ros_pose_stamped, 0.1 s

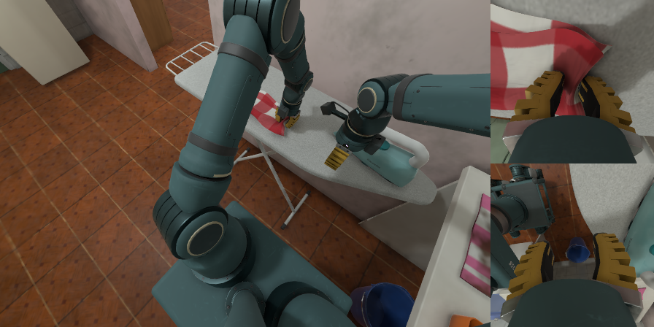R 430 30 1047, 0 0 -100, 100 0 0, 51. L 559 262 894, 0 5 -100, 0 -100 -5, 20. Camera 58 41 1494, 37 31 -88, 65 -76 0
right_pose: {position: {x: 0.4302, y: 0.0298, z: 1.0470}, orientation: {x: 0.706, y: 0.708, z: 0.002, w: 0.001}}
right_gripper: {position: 0.0514}
left_pose: {position: {x: 0.5594, y: 0.2622, z: 0.8935}, orientation: {x: -1.000, y: -0.001, z: 0.000, w: 0.023}}
left_gripper: {position: 0.0199}

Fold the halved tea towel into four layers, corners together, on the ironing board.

right_pose: {position: {x: 0.4310, y: 0.0308, z: 1.0466}, orientation: {x: 0.706, y: 0.708, z: 0.001, w: 0.001}}
right_gripper: {position: 0.0501}
left_pose: {position: {x: 0.5593, y: 0.2715, z: 0.8875}, orientation: {x: -0.999, y: -0.001, z: -0.001, w: 0.035}}
left_gripper: {position: 0.0109}
